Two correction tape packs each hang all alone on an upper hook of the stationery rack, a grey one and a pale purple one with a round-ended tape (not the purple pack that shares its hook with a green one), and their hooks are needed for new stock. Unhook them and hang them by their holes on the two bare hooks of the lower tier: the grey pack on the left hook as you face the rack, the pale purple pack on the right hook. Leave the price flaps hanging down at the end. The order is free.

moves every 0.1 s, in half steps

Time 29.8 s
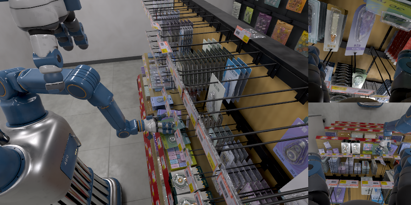C543 R460531314501600498483503599115t500428616i515570617m485570617e400518288 L510661385598507520479537590115t500571616i515430618m485430617e434583366

L450498494516492509500
L482500497
hold
L500500500
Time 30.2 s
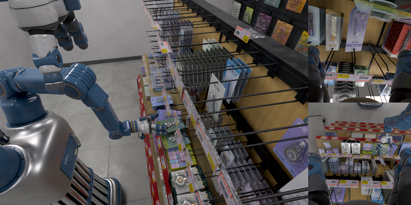C543 R460531314501600498483503599115t500428616i515570617m485570617e400518288 L501660384596511525473528592115t500571616i515430618m485430617e433580363

L498492496502500501500t500499500i500503500m500503500
L486462475511496505500t500492500i500508500m500509500e486458482
L474428454522490511500t500491502i500505501m500505501e470424463
L468412442528488515500t500490503i500506502m500507502
